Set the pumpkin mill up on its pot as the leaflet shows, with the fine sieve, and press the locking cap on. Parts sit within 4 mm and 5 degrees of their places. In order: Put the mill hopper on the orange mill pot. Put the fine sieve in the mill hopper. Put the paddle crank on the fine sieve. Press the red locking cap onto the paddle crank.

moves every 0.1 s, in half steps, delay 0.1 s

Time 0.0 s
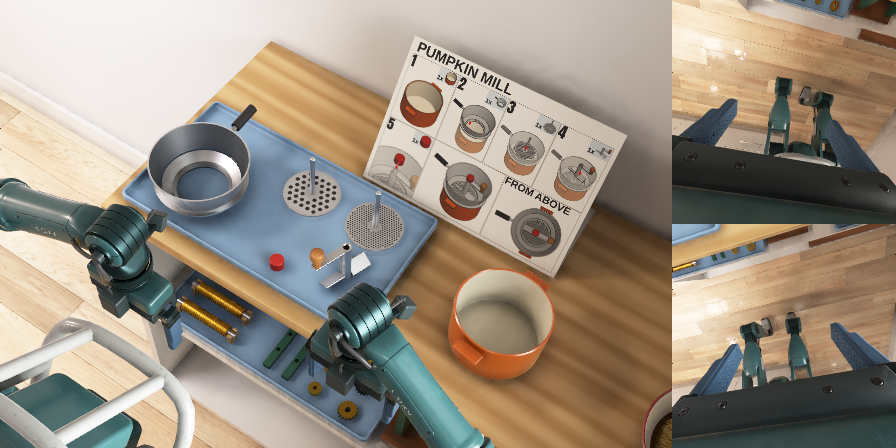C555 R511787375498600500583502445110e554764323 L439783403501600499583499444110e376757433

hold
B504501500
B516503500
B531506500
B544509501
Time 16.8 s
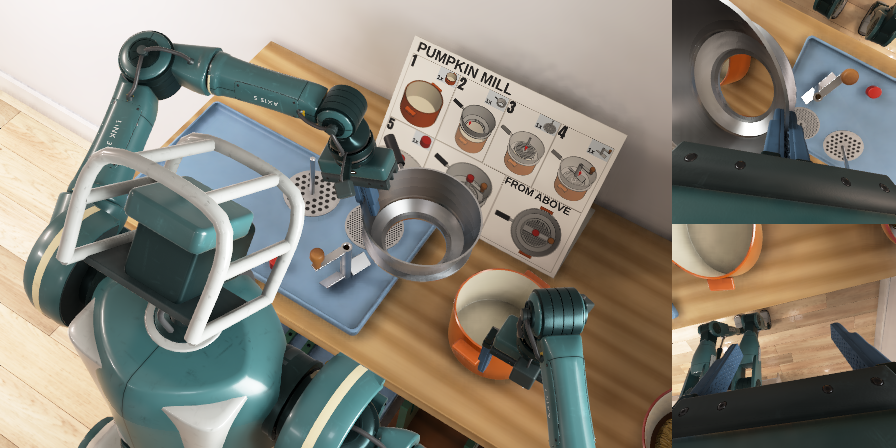C555 R573797383498600500583502445110e574768314 L524793458525596491410527534003e439743489

L566494442499480497500
L567494444499480497500
L569494445500482496500
L570496444500480496500
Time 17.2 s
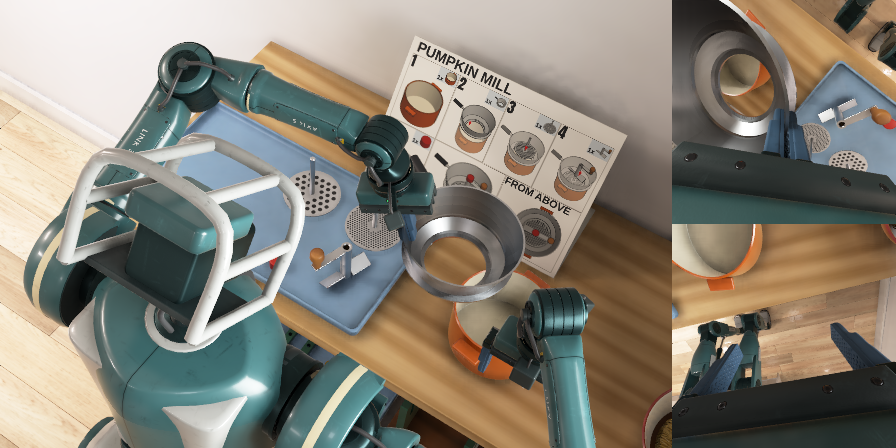C555 R573797383498600500584502445110e574768314 L538792445526596495406526519003e455739480

L566500442500480496500
L560514445499478497500
L553526453499478497500
L539538468501480498500
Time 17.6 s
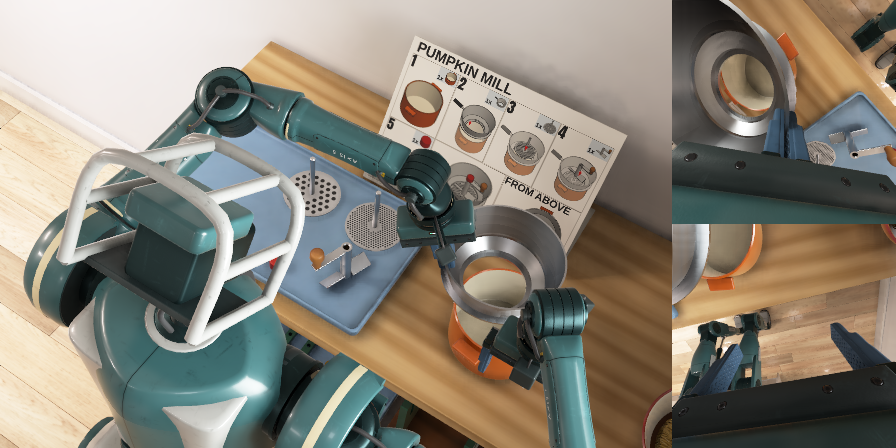C555 R573797383498600500583502445110e574768314 L553794433527596499404527504003e470739467

L523544482502484496500
L512542495500488496500
L504532500499490497500
L502520501501494498500
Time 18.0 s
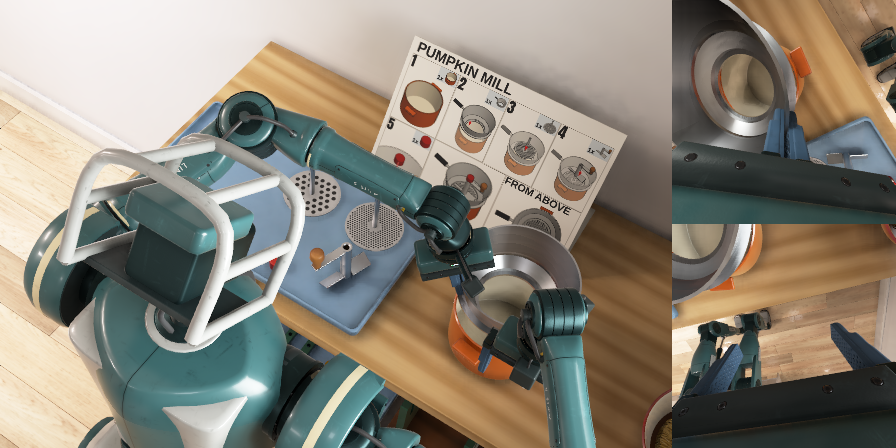C555 R573797383498600500584502445110e574768314 L559803428527596503404527492003e476743460

L503510499501496498500
hold
hold
L499496502502500496500
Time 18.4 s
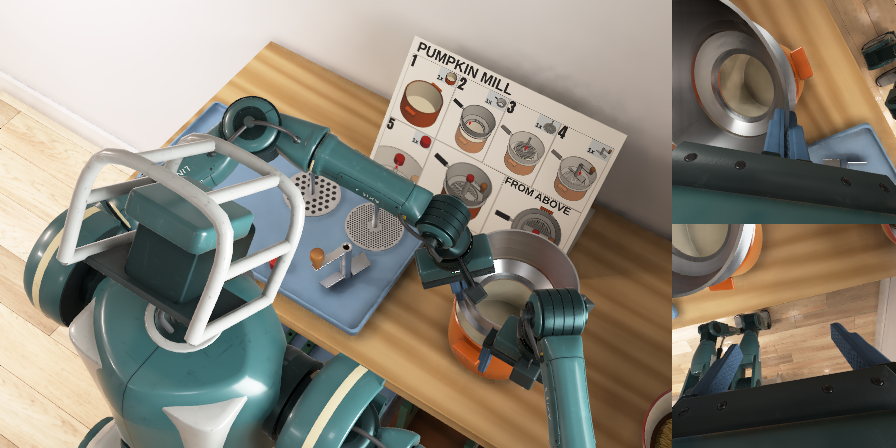C555 R573797383498600500584502445110e574768313 L559806428527596504404527488003e477744460

hold
hold
L502500501
L502504501
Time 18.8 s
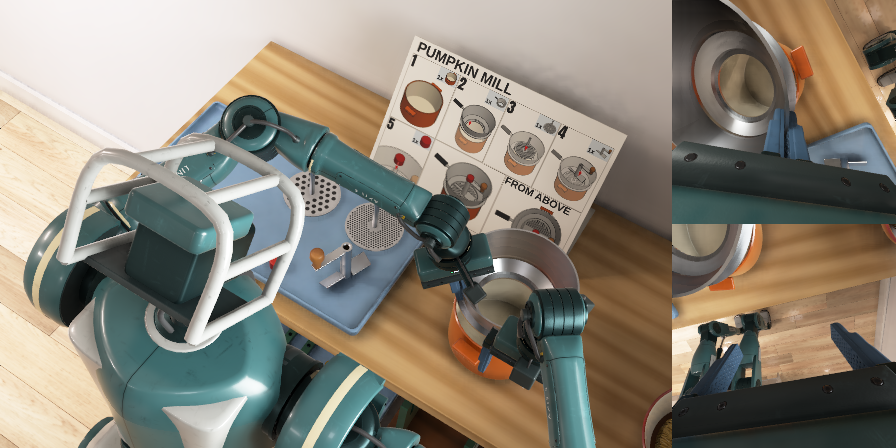C555 R573797383498600500583502445110e574768313 L559806428527596504405528488003e477744460

L500510500500500496500
L497514501
L496520503
L496522503
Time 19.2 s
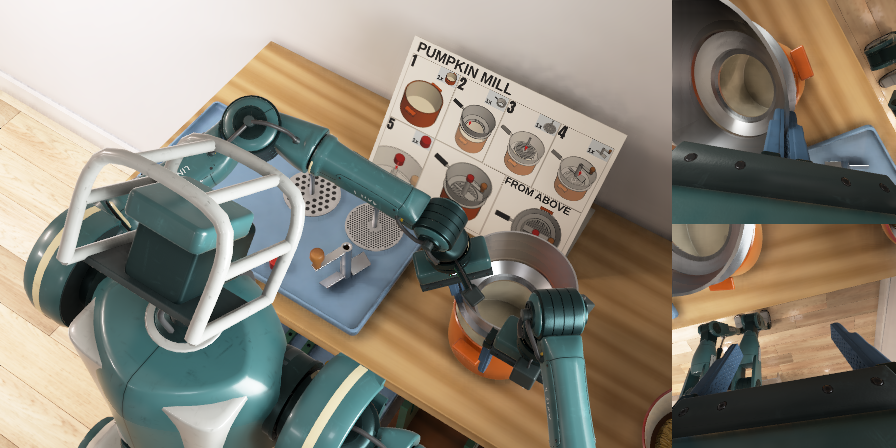C555 R573797383498600500583502445110e574768313 L559809428528596504405528488003e477745461

L497522501
L499522502
L499520502
L502516501500500496500
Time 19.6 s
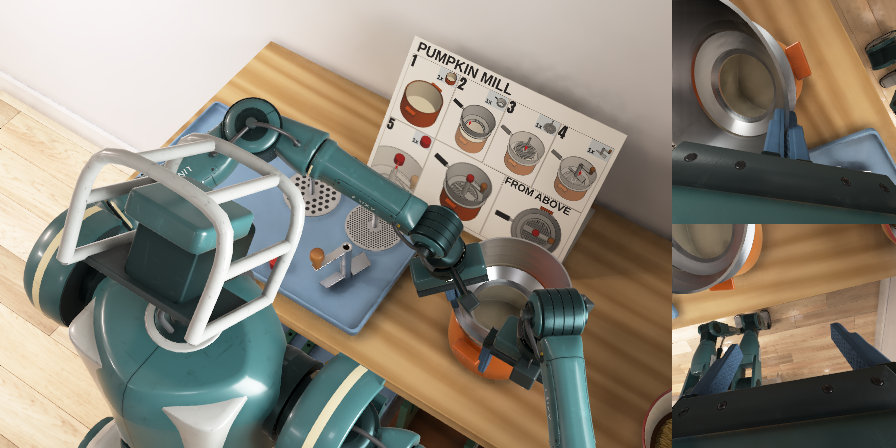C555 R573797383498600500583502445110e574768313 L559814429528596504405528488003e477747462

L502514501
L500514500
L500510500501500498500
L502506501
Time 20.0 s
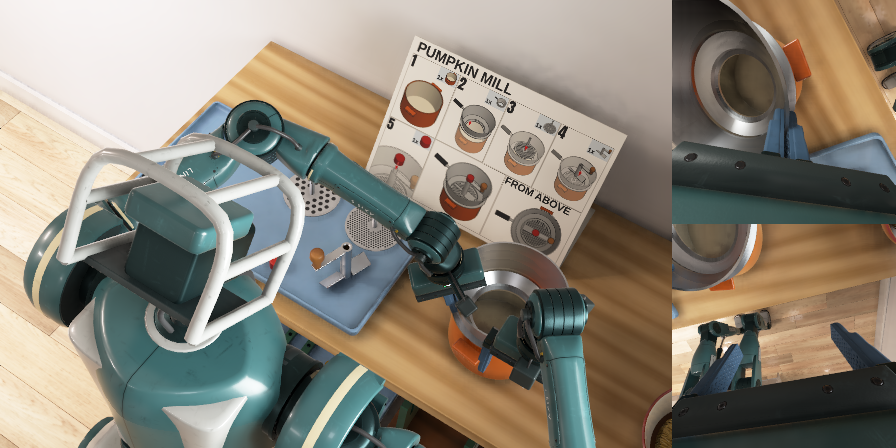C555 R573797383498600500584502445110e574768313 L559818429529596504405529488003e477749462

L502504501
hold
hold
hold
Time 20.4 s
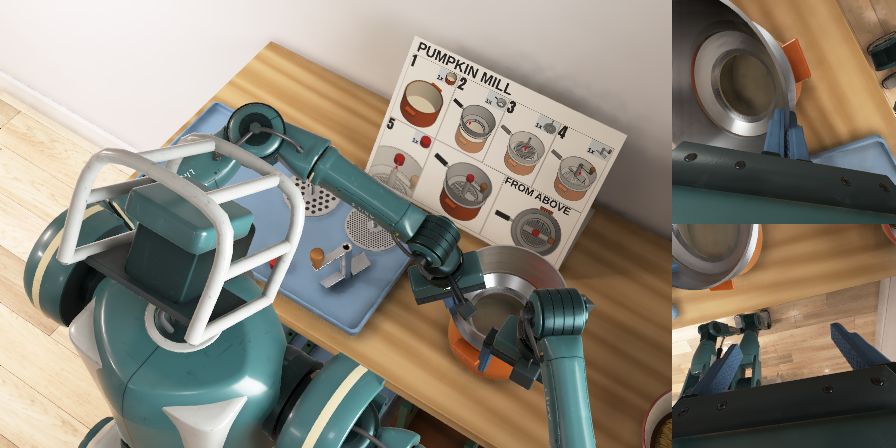C555 R573797383498600500584502445110e574768313 L559820429529596504405529488003e478750462

L500500500500500500519
hold
hold
hold
hold
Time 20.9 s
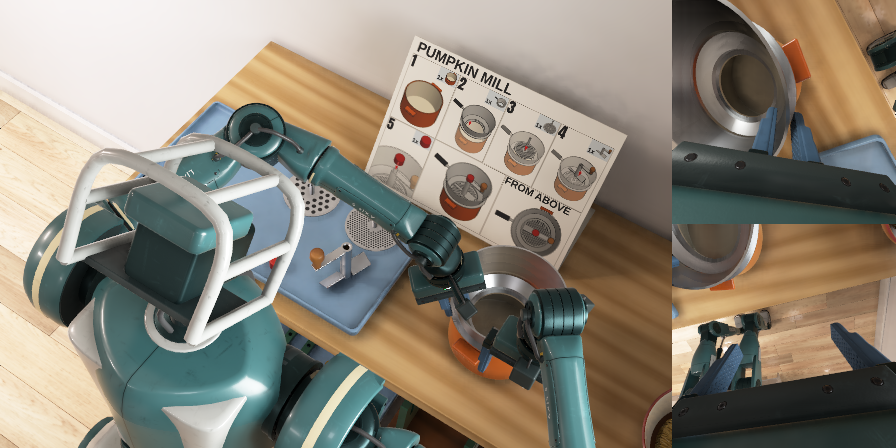C555 R573797383498600500584502445110e574768313 L559820429529596504405529488022e478750462

hold
L499496502
L497490501
L492478498
L487464495
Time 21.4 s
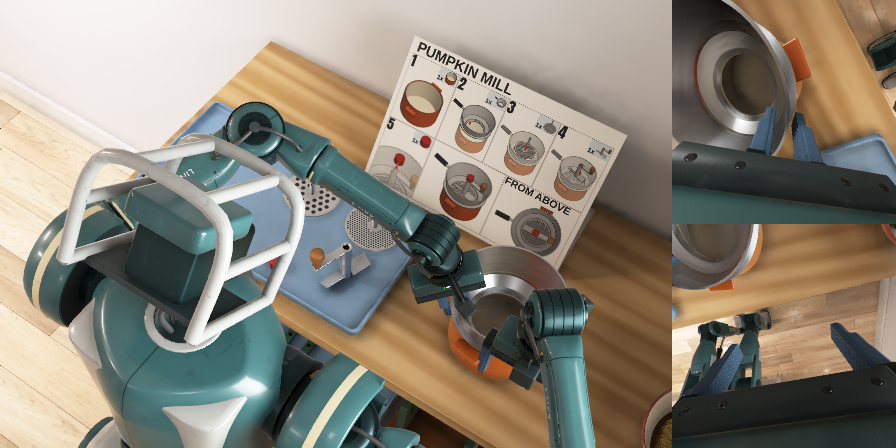C555 R573797383498600500584502445110e574768313 L559819429529596504405529488022e477749462

L483446498500498500503
L479430501497496501500
L476416499494492499506
L474406498491488500500
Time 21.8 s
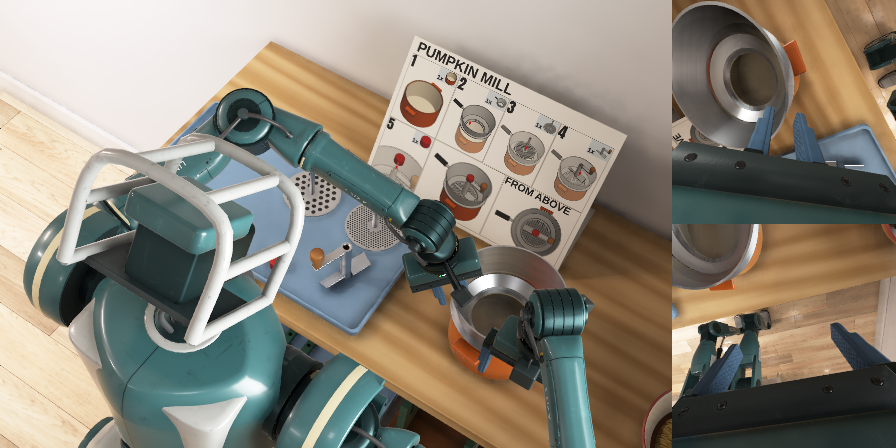C555 R573797383498600500583502445110e574768313 L555808429529596503405529487025e474743464

L464408500488486501507
L447414506487482500500
L431436521487482500507
L421464536487482500500
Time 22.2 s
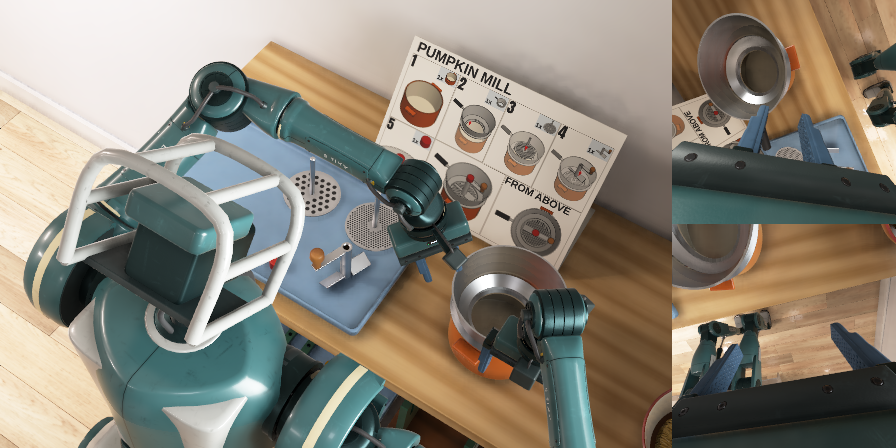C555 R573797382498600500583502445110e574768313 L547788429529596499408528474038e465733468

L414488544487484500506
L412500545487484500500
L409502545488484501506
L407498549488484501500
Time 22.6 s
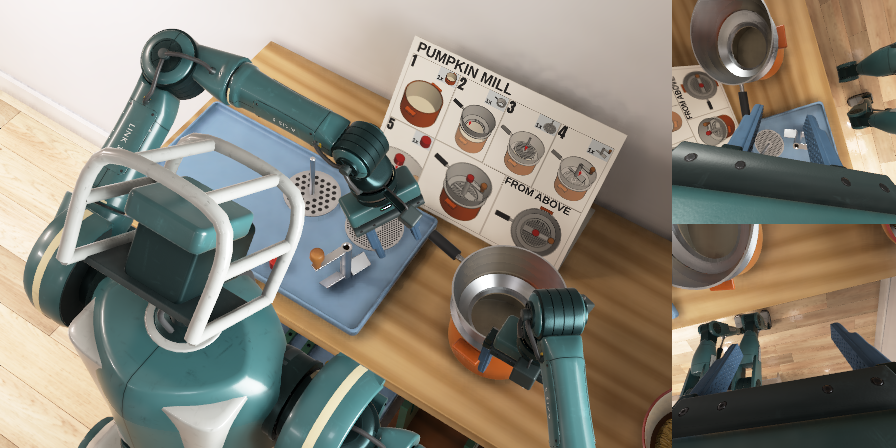C555 R573797383498600500584502445110e574768313 L529783438531595494412526460051e447731480

L406498551488484501507
L406502551488486501500
L407504549488486501506e388522525
L409502550488484501500e386524516
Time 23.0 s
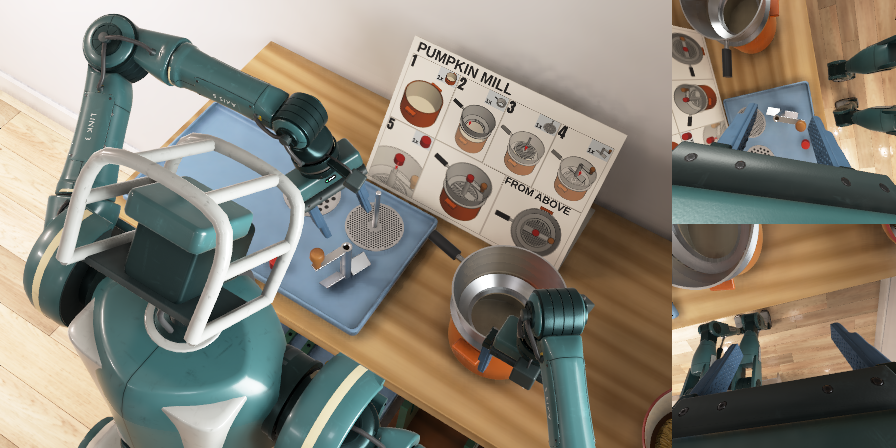C555 R573797383498600501584502445110e574768313 L510783448532594489417522448064e424734489

L411500551488484501506
L411502551488484501500
L412500549488486501506
L414498550488486501500
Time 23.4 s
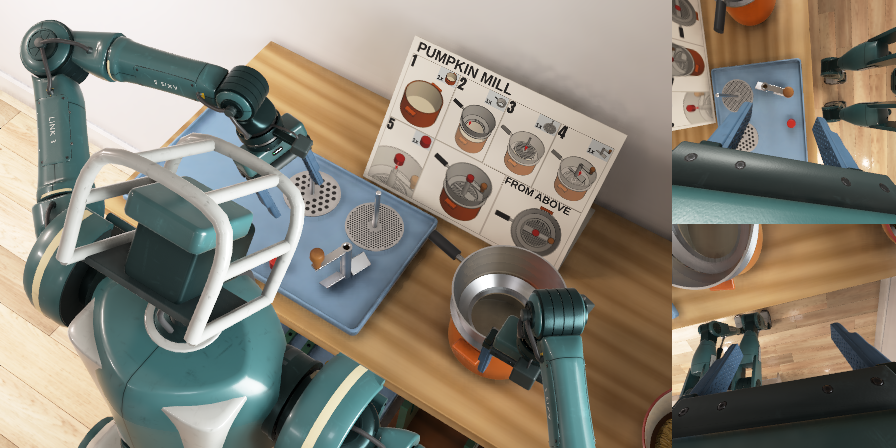C555 R573797383498600501583502445110e574768313 L493782458534593486423519438076e399740491

L414496550488484501506
L413496547488484501500
L410494548488484501507
L407496549487484500500
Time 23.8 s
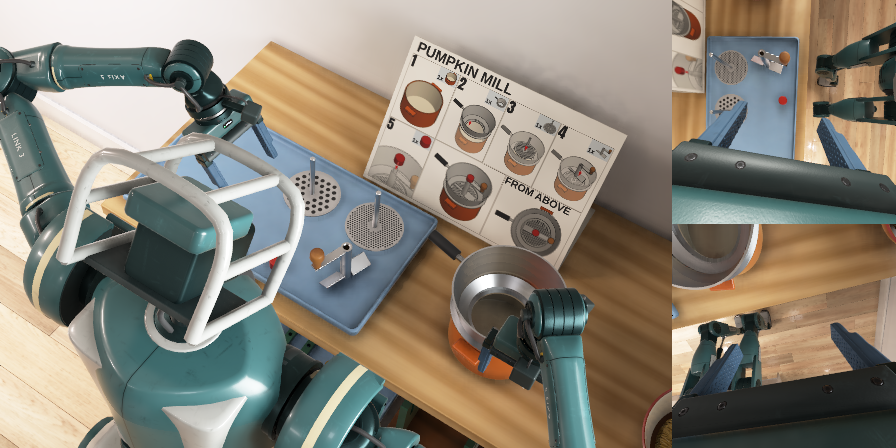C555 R573797383498600500583502445110e574768313 L472781470537591481432512427088e378750486

L406498551487484500506
L406500551488486501500
L412500549490486502505
L419504544490486502500
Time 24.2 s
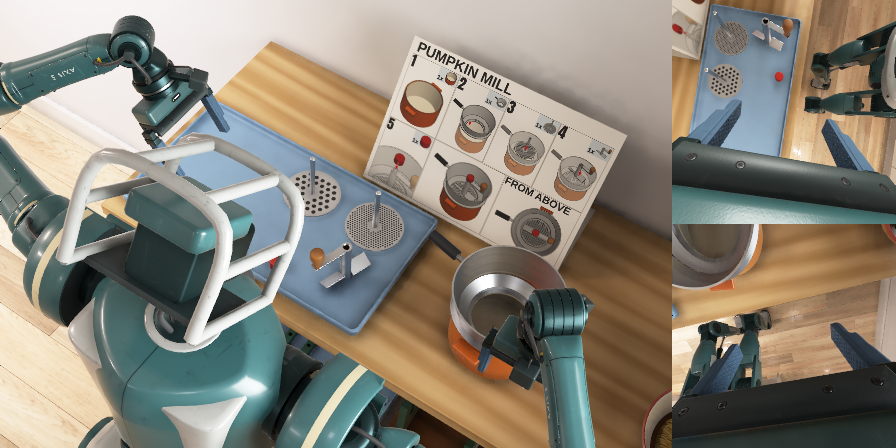C555 R573797383498600500583502445110e574768313 L452780480540589477441506419101e361761477

L432504537490488502503
L444500530493490501500
L461498523495492502500
L477498513
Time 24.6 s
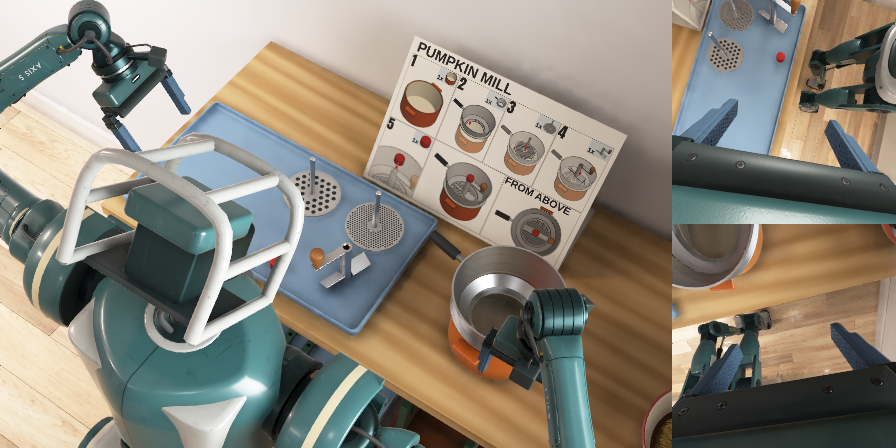C555 R573797383498600500583502445110e574768313 L437780488542587475449500414109e354767469

L489500508
L496500503500500500500
hold
hold
